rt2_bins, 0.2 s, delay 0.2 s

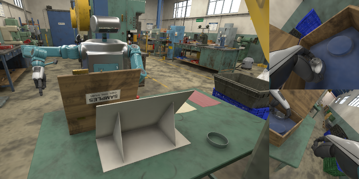R 418 -386 159, 0 0 -100, 100 -2 0, 0, tips 33 78 95, 29 110 121, 6 40 64. L 573 -94 46, 1 0 -100, -62 79 0, 53, tips 15 -11 124, 21 -80 125, 4 -80 125. Base. Camera 1305 -43 502, -90 22 -38, 23 97 2

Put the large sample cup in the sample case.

0 128 128 128 128 128 128 255 128 128 128 128 128 128 128 128 128 128 128 128 128 128 128 87 128 131 128 128 124 128 128 124 128 128 128 128
